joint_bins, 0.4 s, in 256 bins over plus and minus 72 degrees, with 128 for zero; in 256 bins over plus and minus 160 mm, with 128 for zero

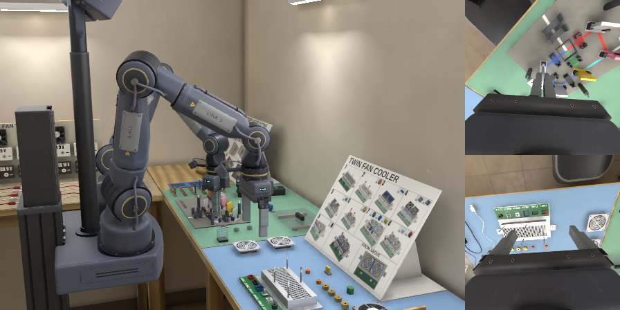R joints -13 6 -35 109 -18 60 -13, 360 -370 161, 0 0 -100, 0 100 0, 110. L joints -5 34 18 114 -40 49 7, 394 99 56, -1 1 -100, 71 71 0, 4. Torso joints 471. Base. Camera -68 -1518 605, 30 93 -21, 95 -31 0

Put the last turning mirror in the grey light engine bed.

128 128 128 128 128 128 128 255 128 127 128 129 127 126 129 0 128 128 128 128
